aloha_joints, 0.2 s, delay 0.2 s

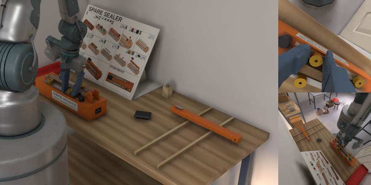R joints -35 38 124 28 19 -17, 373 285 86, -7 13 -99, -43 89 15, 29. Torso joints 255. Base. Camera -418 -1043 895, 58 67 -47, 77 -64 4
[-0.611, 0.663, 2.161, 0.480, 0.326, -0.292, 0.32, 0.255, 0.000, 0.000, 0.000]

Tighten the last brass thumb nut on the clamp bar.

[-0.608, 0.669, 2.161, 0.488, 0.321, -0.303, 0.26, 0.255, 0.000, 0.000, 0.000]
